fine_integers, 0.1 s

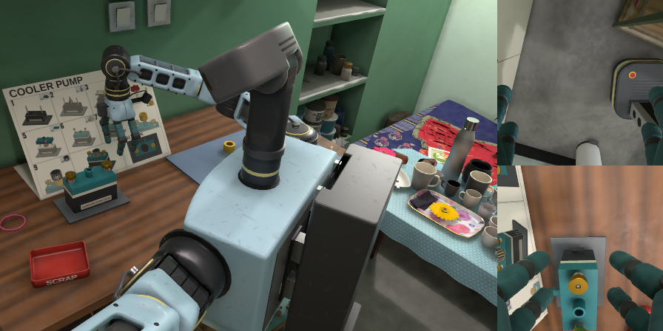R 540 -240 166, -1 0 -100, -92 40 1, 50, tips 19 -33 131, 19 33 131, -19 33 131, -19 -33 131. L 337 472 221, 0 0 -100, 0 -100 0, 112, tips 19 66 131, 19 -66 131, -19 -66 131, -19 66 131. Base. Camera -160 576 811, 32 -78 -55, -89 -44 11
53961,-23985,16624,17134,-26266,-48,4990,1913,-3330,13147,1857,3280,13146,-1857,3297,13095,-1857,-3299,13108,33748,47157,22071,31407,-16,-21,11170,1858,6611,13104,1857,-6615,13101,-1857,-6615,13100,-1857,6615,13101,0,0,0

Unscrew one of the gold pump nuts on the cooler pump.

55396,-20221,15595,17181,-26322,-49,4993,1909,-3326,13151,1857,3276,13152,-1857,3351,13094,-1857,-3364,13105,33741,47155,22074,31406,-14,5,11170,1858,6612,13103,1857,-6616,13100,-1857,-6616,13100,-1857,6616,13100,-7,5,3
